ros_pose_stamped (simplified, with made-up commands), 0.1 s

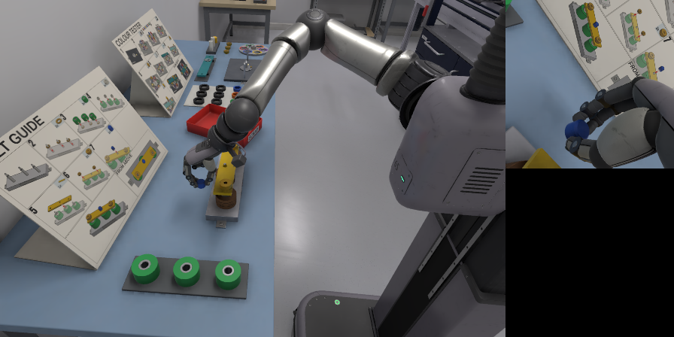R 529 -71 892, 0 -1 -100, 100 8 -1, 12, tips 12 26 104, 20 51 105, 5 50 105, -8 35 48. Base. Camera 374 466 1396, 5 -77 -64, -100 -9 3
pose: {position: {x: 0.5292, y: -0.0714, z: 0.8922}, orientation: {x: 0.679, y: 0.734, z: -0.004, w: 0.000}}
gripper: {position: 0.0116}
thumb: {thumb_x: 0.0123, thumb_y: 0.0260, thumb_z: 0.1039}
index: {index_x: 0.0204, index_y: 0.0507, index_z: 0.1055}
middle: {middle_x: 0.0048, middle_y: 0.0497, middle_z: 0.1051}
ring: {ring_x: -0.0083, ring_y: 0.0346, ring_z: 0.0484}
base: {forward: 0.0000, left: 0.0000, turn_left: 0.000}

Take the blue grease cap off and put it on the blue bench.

pose: {position: {x: 0.5560, y: -0.0202, z: 0.8679}, orientation: {x: 0.660, y: 0.752, z: -0.002, w: 0.001}}
gripper: {position: 0.0002}
thumb: {thumb_x: 0.0153, thumb_y: 0.0464, thumb_z: 0.0964}
index: {index_x: 0.0179, index_y: 0.0386, index_z: 0.1009}
middle: {middle_x: 0.0048, middle_y: 0.0407, middle_z: 0.1011}
ring: {ring_x: -0.0082, ring_y: 0.0350, ring_z: 0.0480}
base: {forward: -0.0001, left: -0.0001, turn_left: 0.000}
